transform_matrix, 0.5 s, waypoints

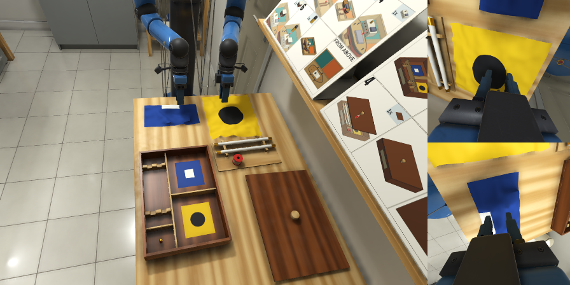R 456 -116 869, 30 -2 -95, 95 -4 30, 32. L 464 87 869, 29 -2 -96, -95 5 -29, 32. Base. Camera 1244 -258 1619, -56 25 -79, 24 96 13
right matrix: 0.045 0.953 0.298 0.456 0.999 -0.040 -0.022 -0.116 -0.009 0.299 -0.954 0.869; gripper: 0.032
left matrix: -0.051 -0.955 0.293 0.464 -0.999 0.048 -0.018 0.087 0.003 -0.294 -0.956 0.869; gripper: 0.032
base: 0.000 0.000 0.000

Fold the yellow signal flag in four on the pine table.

right matrix: 0.041 0.998 0.055 0.502 0.999 -0.041 0.001 -0.008 0.003 0.055 -0.999 0.871; gripper: 0.043
left matrix: -0.040 -0.997 0.058 0.510 -0.999 0.040 -0.004 0.197 0.001 -0.058 -0.998 0.870; gripper: 0.043
